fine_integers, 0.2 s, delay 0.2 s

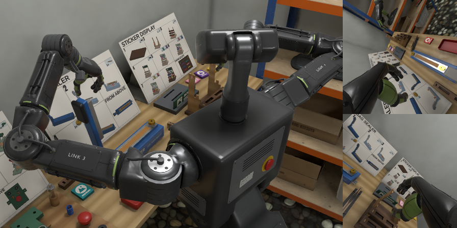R 397 -340 276, 24 -4 -97, 94 26 22, 45, tips 15 17 124, 24 77 125, 6 76 125, -10 40 66, -21 39 59. L 515 124 305, 32 8 -95, 4 99 10, 40, tips 15 -19 124, 24 -74 125, 6 -74 125, -10 -41 66, -22 -39 60. Base. Camera -399 578 946, 59 -53 -60, -67 -74 0
39749,-33975,27608,17861,23114,1764,4460,1468,1697,12430,2415,7671,12545,598,7642,12503,-968,4029,6560,-2095,3872,5945,51509,12421,30452,773,28179,1333,3991,1508,-1912,12445,2359,-7411,12543,604,-7396,12531,-999,-4052,6628,-2170,-3938,5994,0,0,0

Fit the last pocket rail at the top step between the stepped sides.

39734,-33980,27610,17863,23111,1740,4443,1470,1677,12433,2413,7689,12541,595,7630,12498,-970,4028,6561,-2073,3875,5959,52337,14284,28023,5069,27572,1298,4007,1522,-1899,12445,2368,-7404,12508,602,-7414,12536,-1005,-4080,6630,-2096,-3935,5983,-22,-4,-1
